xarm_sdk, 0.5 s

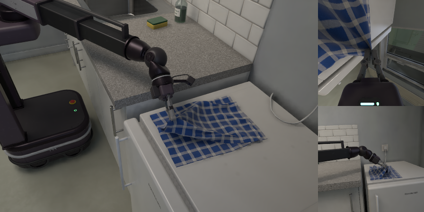R 438 -980 941, -7 -80 -60, -7 -59 80, 2. Camera 152 -1450 1473, 34 67 -66, 90 -43 3
arm.set_servo_cartesian([437.6, -979.6, 940.6, 126.8, -0.7, -5.9])
arm.set_gripper_position(28)

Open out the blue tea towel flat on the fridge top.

arm.set_servo_cartesian([438.7, -944.6, 927.7, 131.7, -0.8, -7.2])
arm.set_gripper_position(65)
